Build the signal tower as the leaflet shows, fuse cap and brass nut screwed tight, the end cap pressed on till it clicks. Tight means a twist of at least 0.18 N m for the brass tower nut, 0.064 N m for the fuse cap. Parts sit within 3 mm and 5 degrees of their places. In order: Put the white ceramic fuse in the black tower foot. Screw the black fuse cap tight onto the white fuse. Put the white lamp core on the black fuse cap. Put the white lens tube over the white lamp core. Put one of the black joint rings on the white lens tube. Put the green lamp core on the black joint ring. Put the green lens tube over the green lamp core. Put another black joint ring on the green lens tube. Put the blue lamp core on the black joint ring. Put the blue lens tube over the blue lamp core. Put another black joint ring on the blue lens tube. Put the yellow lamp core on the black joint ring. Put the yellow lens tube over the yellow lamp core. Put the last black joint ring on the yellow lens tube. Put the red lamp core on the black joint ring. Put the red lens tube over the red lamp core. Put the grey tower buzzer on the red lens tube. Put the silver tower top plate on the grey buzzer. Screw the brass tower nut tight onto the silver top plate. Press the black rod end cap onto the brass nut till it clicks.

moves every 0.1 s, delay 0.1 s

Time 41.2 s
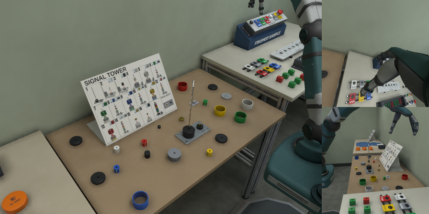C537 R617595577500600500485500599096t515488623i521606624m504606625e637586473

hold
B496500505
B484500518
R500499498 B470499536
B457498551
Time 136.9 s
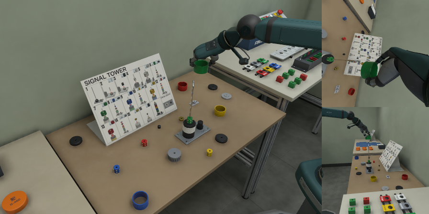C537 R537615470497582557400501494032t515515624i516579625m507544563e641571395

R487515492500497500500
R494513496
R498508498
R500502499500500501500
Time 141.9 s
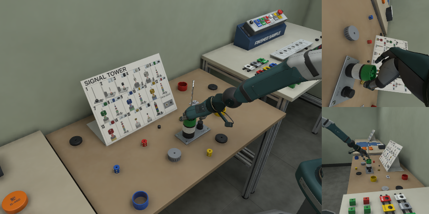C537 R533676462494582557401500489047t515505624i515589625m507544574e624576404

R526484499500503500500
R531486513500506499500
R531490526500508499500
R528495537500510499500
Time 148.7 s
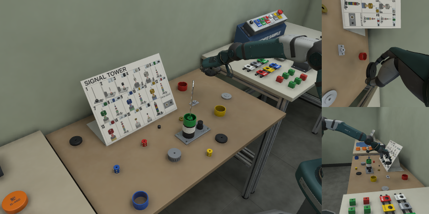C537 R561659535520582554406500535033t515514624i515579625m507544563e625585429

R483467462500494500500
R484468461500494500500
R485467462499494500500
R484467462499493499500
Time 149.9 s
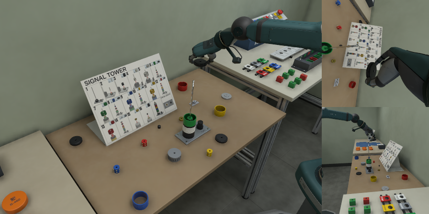C537 R539619484502582558400500503033t515514624i515579625m507544563e636572400

R486509465499493500500
R490517474500495500500
R493518484500497500500
R495515492
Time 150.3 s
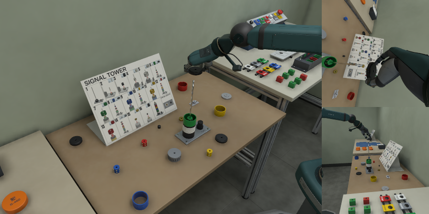C537 R533622470496582557400501492033t515514624i516579625m507545562e638571397

R497509497
R499503499500500500500
hold
hold
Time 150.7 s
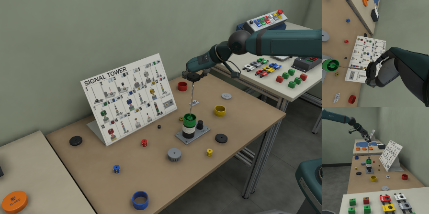C537 R532626468495582557400500491033t515514624i516579625m507545562e637572397

R500500499
R501501499
R502502499
R501503499
R500504500
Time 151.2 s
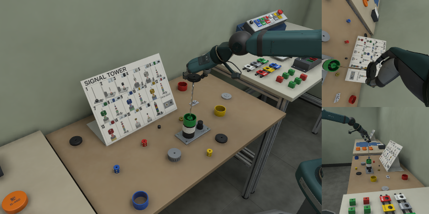C537 R532627467495582557400500491033t515514624i516579625m507545562e638571396

R500505500
R500505500
R500506500
R500506500
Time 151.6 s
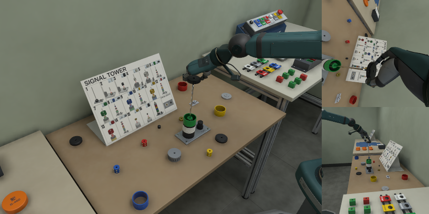C537 R532630467495582557400500491033t515514624i516579625m507545562e637571396

R500505500
R500503500t502515499
hold
hold
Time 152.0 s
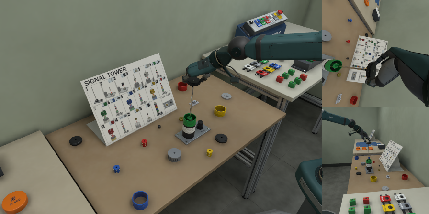C537 R532631467495582557400500491033t515514624i516579625m507545562e637572397

hold
R500509499
R500520499
R500532500
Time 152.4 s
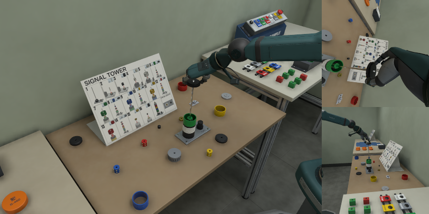C537 R532634467495582557400500491033t515514625i516579625m507545562e637572397

R500541500
R500548499500500500500
R500552498
R500550498
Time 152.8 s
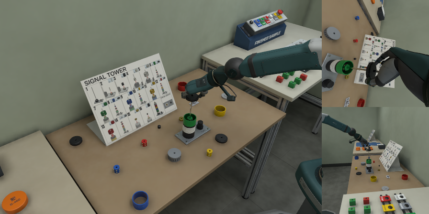C537 R532655467495582557400500491033t515514625i516579625m507545562e631573400

R500546498
R500537498
R500529499
R501520500
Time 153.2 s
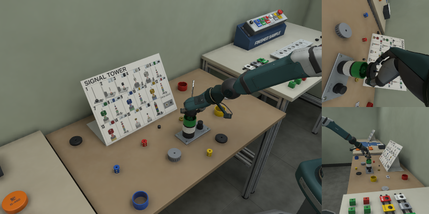C537 R532671467495582557400500491033t515514625i516579625m507545562e626575404

R501512500
R500506500
hold
hold
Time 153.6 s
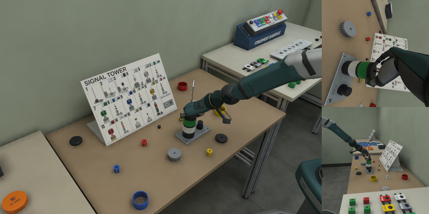C537 R532675467495582557400500491033t515514625i516579625m507545562e623577406

R500500499t502511499i501488499
R500499498t501504500i500496500
R500499497t500499500i500501500
R501498496500499500500t500497500i500503500
R501496491t500495500i500505500
R499493485500497500500t500490500i500509500m500499505
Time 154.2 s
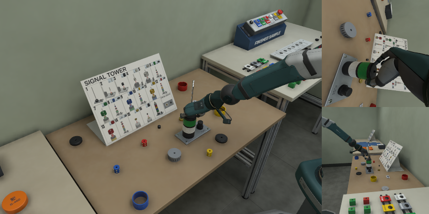C537 R532675466495582557400500490036t514513625i515581626m507545562e623576405

R493491477500495500500t501493500i500507500m500498507
R485492469500493500500i500504500m500499508
R474497464500491500500m500500506
R465502463500490500500m500500505
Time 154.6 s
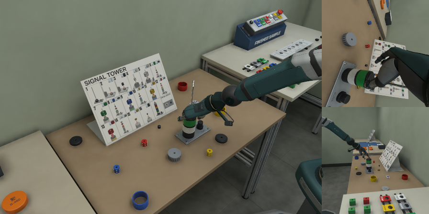C537 R529672457491582557401500484047t515505625i515589626m507543569e625575401

R460507463500490501500
R458510464500491501500
R456511466500491501500
R455511468500492500500
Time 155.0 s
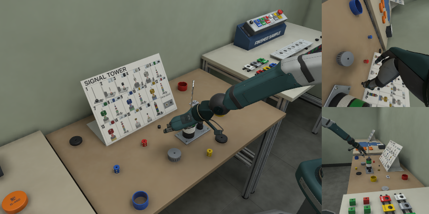C537 R510675440482582555405500468047t516504625i515589626m507543574e613580400

R455511469500492500500m500500501
R454512469500493500500
R453512470499494501500
R452513472499494501500
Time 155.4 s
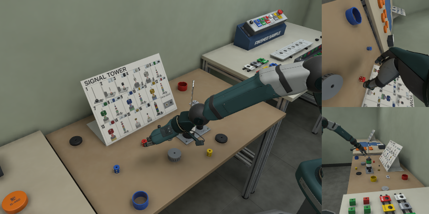C537 R490680428477582552409501458047t516504625i515589626m507543574e599588399

R453513473500494501500
R456513473500495501500
R462512475500495500500
R467509479500496500500
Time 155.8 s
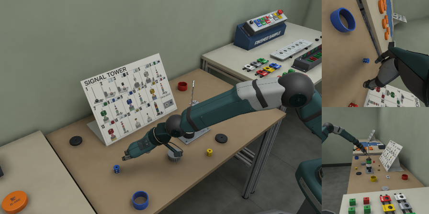C537 R471685417473582550413501451047t516504625i515589626m507543574e586601397

R474506484500497501500
R482504489
R490502494500499501500
hold
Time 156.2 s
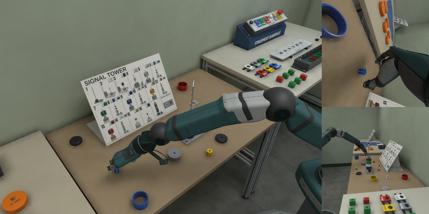C537 R461688411471582549415501448047t516504625i515589626m507543574e580608395

hold
hold
R499505501t500510500i500489500
R497512504500501500500
